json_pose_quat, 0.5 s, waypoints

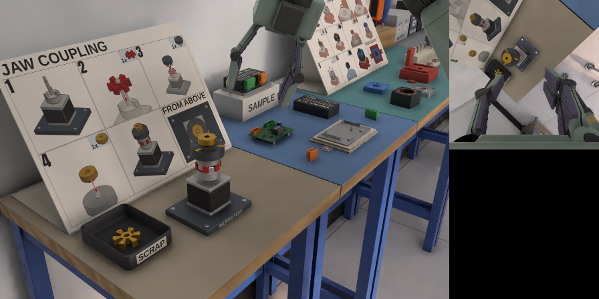R 499 224 1093, 24 20 -95, -49 -82 -29, 70. Camera -57 602 1322, 78 -44 -45, -50 -87 -1
{"arm": {"position": [0.499, 0.224, 1.093], "rotation": [0.130, -0.950, 0.270, -0.088], "gripper": 0.070}}

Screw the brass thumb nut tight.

{"done": true}
